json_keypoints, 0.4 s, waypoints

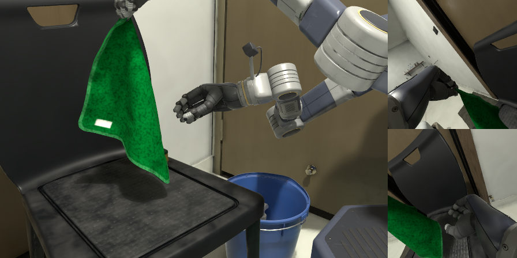R 589 -127 599, 82 38 -43, 42 -91 0, 26, tips 15 26 124, 21 67 125, 4 68 125, -12 68 122, -27 70 110. L 699 -27 836, 56 10 -82, -81 -14 -57, 0, tips 14 -41 126, 22 -53 126, 3 -49 127, -12 -47 121, -27 -49 109. Camera 626 703 904, -7 -92 -38, -100 7 0
{"right": {"points": [490.9, -173.1, 650.0, 579.5, -106.2, 599.0, 599.0, -147.9, 598.9], "thumb": [15.1, 26.2, 124.2], "index": [21.1, 66.9, 125.2], "middle": [3.7, 67.7, 125.0], "ring": [-12.2, 67.7, 121.8], "little": [-27.4, 69.7, 109.6]}, "left": {"points": [631.0, -39.3, 934.3, 690.6, -28.6, 830.2, 706.8, -25.8, 841.7], "thumb": [14.3, -41.2, 125.9], "index": [22.4, -53.1, 126.5], "middle": [2.9, -48.8, 126.5], "ring": [-12.4, -46.8, 121.4], "little": [-27.2, -48.8, 109.3]}}

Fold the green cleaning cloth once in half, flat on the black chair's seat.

{"right": {"points": [490.9, -173.1, 650.0, 579.4, -106.0, 599.1, 599.0, -148.1, 598.9], "thumb": [15.2, 25.7, 124.3], "middle": [3.7, 67.8, 125.0], "ring": [-12.2, 67.9, 121.9], "little": [-27.3, 69.7, 109.5]}, "left": {"points": [631.0, -39.4, 934.3, 690.6, -28.6, 830.3, 706.7, -25.8, 841.7], "thumb": [16.9, -64.2, 117.4], "index": [19.4, -38.6, 121.0], "middle": [4.3, -41.6, 122.7], "ring": [-12.4, -47.6, 121.3], "little": [-27.1, -48.8, 109.3]}}
